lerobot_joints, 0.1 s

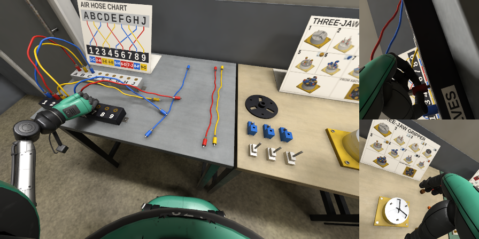R joints 71 124 -26 114 -78 88 -148, 296 -501 422, 1 0 -100, 86 -51 1, 96, tips 15 -12 123, 21 106 124, 4 106 125, -13 107 122, -28 104 102. L joints -10 16 33 114 74 -50 -123, 483 421 59, 84 36 -40, -42 91 -6, 2, tips 16 -34 107, 18 -56 109, 6 -45 62, -10 -43 56, -22 -42 51. Torso joints 251. Base. Head 5 48. Camera 126 6 473, 57 6 -82, 8 -100 -1
{"right_j1.pos": 70.6, "right_j2.pos": 123.7, "right_j3.pos": -26.0, "right_j4.pos": 113.6, "right_j5.pos": -77.9, "right_j6.pos": 88.5, "right_j7.pos": -147.7, "right_grip.pos": 100, "right_thumb_x.pos": 15.0, "right_thumb_y.pos": -12.1, "right_thumb_z.pos": 123.1, "right_index_x.pos": 21.1, "right_index_y.pos": 105.7, "right_index_z.pos": 124.2, "right_middle_x.pos": 4.0, "right_middle_y.pos": 106.3, "right_middle_z.pos": 125.3, "right_ring_x.pos": -12.5, "right_ring_y.pos": 106.7, "right_ring_z.pos": 121.6, "right_little_x.pos": -28.1, "right_little_y.pos": 104.4, "right_little_z.pos": 102.2, "left_j1.pos": -10.1, "left_j2.pos": 15.8, "left_j3.pos": 32.8, "left_j4.pos": 114.0, "left_j5.pos": 73.7, "left_j6.pos": -49.7, "left_j7.pos": -123.0, "left_grip.pos": 2, "left_thumb_x.pos": 16.3, "left_thumb_y.pos": -33.7, "left_thumb_z.pos": 106.6, "left_index_x.pos": 18.4, "left_index_y.pos": -56.1, "left_index_z.pos": 109.2, "left_middle_x.pos": 6.3, "left_middle_y.pos": -44.8, "left_middle_z.pos": 62.3, "left_ring_x.pos": -9.8, "left_ring_y.pos": -43.2, "left_ring_z.pos": 56.0, "left_little_x.pos": -21.9, "left_little_y.pos": -41.8, "left_little_z.pos": 50.7, "t1.pos": 251.2, "forward.pos": 0.0, "left.pos": 0.0, "turn_left.pos": 0.0, "pan.pos": 4.8, "tilt.pos": 48.2}

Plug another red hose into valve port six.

{"right_j1.pos": 70.0, "right_j2.pos": 123.5, "right_j3.pos": -25.3, "right_j4.pos": 113.7, "right_j5.pos": -78.0, "right_j6.pos": 88.7, "right_j7.pos": -147.3, "right_grip.pos": 100, "right_thumb_x.pos": 14.9, "right_thumb_y.pos": -12.0, "right_thumb_z.pos": 123.1, "right_index_x.pos": 21.1, "right_index_y.pos": 105.6, "right_index_z.pos": 124.3, "right_middle_x.pos": 3.9, "right_middle_y.pos": 106.3, "right_middle_z.pos": 125.3, "right_ring_x.pos": -12.6, "right_ring_y.pos": 106.7, "right_ring_z.pos": 121.6, "right_little_x.pos": -28.2, "right_little_y.pos": 104.3, "right_little_z.pos": 102.2, "left_j1.pos": -9.8, "left_j2.pos": 15.7, "left_j3.pos": 32.4, "left_j4.pos": 111.7, "left_j5.pos": 74.8, "left_j6.pos": -49.3, "left_j7.pos": -125.1, "left_grip.pos": 0, "left_thumb_x.pos": 19.8, "left_thumb_y.pos": -52.5, "left_thumb_z.pos": 93.3, "left_index_x.pos": 24.6, "left_index_y.pos": -31.4, "left_index_z.pos": 89.8, "left_middle_x.pos": 6.3, "left_middle_y.pos": -44.8, "left_middle_z.pos": 62.4, "left_ring_x.pos": -9.9, "left_ring_y.pos": -43.3, "left_ring_z.pos": 55.4, "left_little_x.pos": -22.2, "left_little_y.pos": -41.7, "left_little_z.pos": 50.9, "t1.pos": 250.8, "forward.pos": 0.0, "left.pos": -0.1, "turn_left.pos": 0.0, "pan.pos": 4.8, "tilt.pos": 48.1}
